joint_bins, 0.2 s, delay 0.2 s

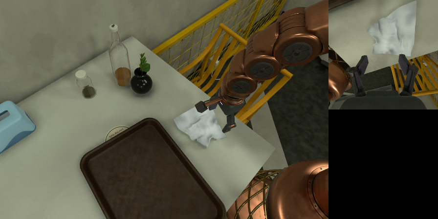R joints -14 5 11 30 -29 16 -39, 449 66 101, 0 0 -100, 93 -37 0, 79. Torso joints 505. Camera 349 450 718, 35 -38 -86, -70 -71 4

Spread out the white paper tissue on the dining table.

130 129 125 128 138 127 146 62 128
